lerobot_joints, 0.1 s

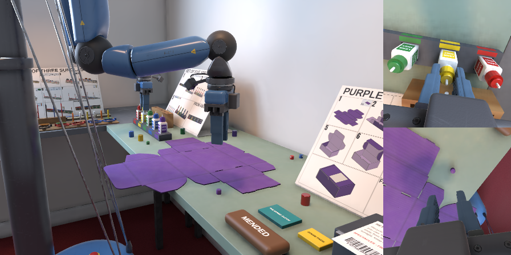R joints 37 -5 105 0 -100 13, 337 -411 147, 0 0 -100, -77 -64 0, 30. L joints 23 0 90 0 -92 156, 403 354 97, -3 0 -100, 2 100 0, 23. Torso joints 793. Base. Camera -81 -1070 366, 44 86 -24, 89 -46 -1
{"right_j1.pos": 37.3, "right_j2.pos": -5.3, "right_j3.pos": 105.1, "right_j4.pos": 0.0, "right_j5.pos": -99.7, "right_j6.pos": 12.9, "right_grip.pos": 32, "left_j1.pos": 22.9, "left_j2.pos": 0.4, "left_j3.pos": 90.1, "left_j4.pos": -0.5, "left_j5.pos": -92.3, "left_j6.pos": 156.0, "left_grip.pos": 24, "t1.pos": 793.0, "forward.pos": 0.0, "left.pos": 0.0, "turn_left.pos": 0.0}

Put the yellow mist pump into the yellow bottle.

{"right_j1.pos": 37.3, "right_j2.pos": -5.3, "right_j3.pos": 105.1, "right_j4.pos": 0.0, "right_j5.pos": -99.7, "right_j6.pos": 12.9, "right_grip.pos": 32, "left_j1.pos": 22.9, "left_j2.pos": 0.4, "left_j3.pos": 89.2, "left_j4.pos": -0.5, "left_j5.pos": -91.2, "left_j6.pos": 156.0, "left_grip.pos": 0, "t1.pos": 793.0, "forward.pos": 0.0, "left.pos": 0.2, "turn_left.pos": 0.0}
